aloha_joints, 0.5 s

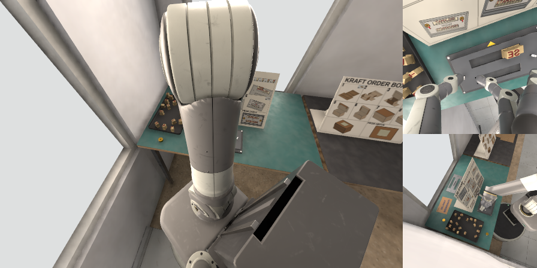R joints -8 5 -47 128 -14 59 109, 349 -238 83, -5 -1 -100, -96 -26 5, 27, tips 0 -27 176, 30 124 157, 0 24 178, -30 125 157. Torso joints 619. Base. Head -42 54. Camera -6 107 679, 43 -40 -81, -68 -74 0
[-0.138, 0.081, -0.825, 2.235, -0.248, 1.030, 1.898, 0.18, 0.000, -0.027, 0.176, 0.030, 0.124, 0.157, 0.000, 0.024, 0.178, -0.030, 0.125, 0.157, 0.619, 0.000, 0.000, 0.000, -0.741, 0.944]

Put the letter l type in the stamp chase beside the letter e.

[-0.185, 0.103, -0.635, 2.202, -0.254, 0.992, 1.111, 0.18, 0.000, -0.026, 0.176, 0.030, 0.125, 0.157, 0.000, 0.024, 0.178, -0.030, 0.124, 0.157, 0.619, 0.000, 0.000, 0.000, -0.741, 0.944]
